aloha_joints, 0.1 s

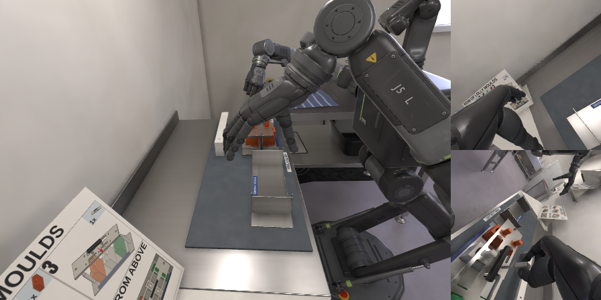R joints 109 56 -84 100 117 -67 -50, 489 -180 186, 32 2 -95, 2 100 3, 2, tips 15 35 124, 16 57 126, 6 45 64, -10 42 58, -21 42 52. L joints 115 63 -65 92 83 -100 26, 479 380 302, 0 0 -100, -100 0 0, 96, tips 15 12 123, 21 -106 124, 4 -106 125, -13 -107 122, -28 -104 102. Torso joints 252. Base. Camera 501 747 534, 11 -84 -54, -99 -8 -8
[1.999, 1.108, -1.141, 1.604, 1.444, -1.741, 0.458, 1.00, 0.015, 0.012, 0.123, 0.021, -0.106, 0.124, 0.004, -0.106, 0.125, -0.013, -0.107, 0.122, -0.028, -0.104, 0.102, 1.906, 0.980, -1.461, 1.745, 2.040, -1.171, -0.873, 0.02, 0.015, 0.035, 0.124, 0.016, 0.057, 0.126, 0.006, 0.045, 0.064, -0.010, 0.042, 0.058, -0.021, 0.042, 0.052, 0.252, 0.000, 0.000, 0.000]

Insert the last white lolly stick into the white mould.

[1.999, 1.108, -1.141, 1.604, 1.444, -1.741, 0.458, 1.00, 0.015, 0.012, 0.123, 0.021, -0.106, 0.124, 0.004, -0.106, 0.125, -0.013, -0.107, 0.122, -0.028, -0.104, 0.102, 1.898, 0.986, -1.463, 1.755, 2.034, -1.162, -0.873, 0.00, 0.015, 0.043, 0.122, 0.017, 0.049, 0.123, 0.006, 0.045, 0.064, -0.010, 0.041, 0.058, -0.021, 0.041, 0.053, 0.252, 0.000, 0.000, 0.000]
